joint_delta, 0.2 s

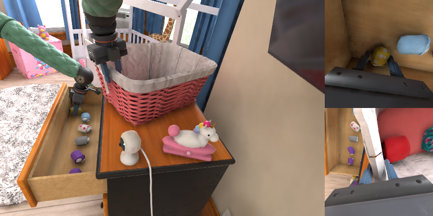R joints -48 140 42 111 102 -60 -17, 767 -247 951, 18 -5 -98, 95 -25 19, 34. L joints 88 19 -118 81 97 -77 14, 805 65 627, -19 20 -96, -71 -70 0, 52. Torso joints 556. Camera 356 -655 1231, 75 36 -56, 52 -84 15

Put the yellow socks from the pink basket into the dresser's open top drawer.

R501500499502495503507490
